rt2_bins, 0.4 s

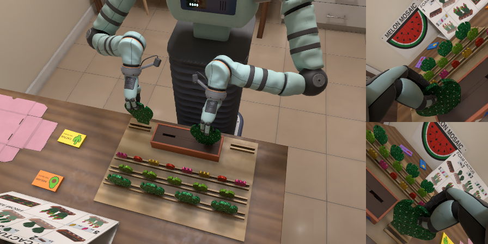R 390 -177 182, -4 0 -100, 100 0 -4, 5, tips 13 30 104, 18 48 105, 3 47 105. L 407 72 151, 4 -6 -100, -100 -3 -4, 7, tips 13 -30 104, 17 -49 105, 4 -50 105. Base. Camera 899 179 934, -53 -20 -83, -27 96 -6

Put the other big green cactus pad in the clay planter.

0 141 161 135 128 141 128 251 128 128 128 128 128 128 128 128 128 129 129 142 128 128 128 209 128 131 128 128 125 128 128 125 128 128 128 128
